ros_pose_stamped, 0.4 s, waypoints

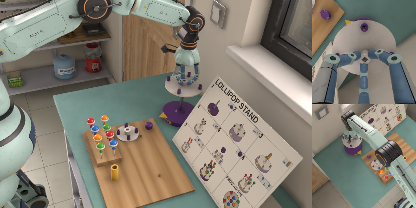R 677 -16 178, 2 0 -100, 96 27 2, 19, tips 0 -16 144, 16 9 145, -16 9 145. Base. Camera 114 -968 911, 34 71 -61, 92 -38 6
pose: {position: {x: 0.6769, y: -0.0162, z: 0.1775}, orientation: {x: 0.606, y: 0.796, z: 0.007, w: 0.007}}
gripper: {position: 0.0187}
thumb: {thumb_x: 0.0000, thumb_y: -0.0158, thumb_z: 0.1444}
index: {index_x: 0.0159, index_y: 0.0088, index_z: 0.1450}
middle: {middle_x: -0.0158, middle_y: 0.0090, middle_z: 0.1449}
base: {forward: 0.0000, left: 0.0000, turn_left: 0.000}

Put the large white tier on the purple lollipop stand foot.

pose: {position: {x: 0.6767, y: -0.0168, z: 0.1678}, orientation: {x: 0.606, y: 0.796, z: 0.007, w: 0.007}}
gripper: {position: 0.0037}
thumb: {thumb_x: 0.0000, thumb_y: 0.0079, thumb_z: 0.1304}
index: {index_x: -0.0180, index_y: -0.0076, index_z: 0.1190}
middle: {middle_x: 0.0182, middle_y: -0.0071, middle_z: 0.1189}
base: {forward: -0.0001, left: 0.0000, turn_left: 0.000}
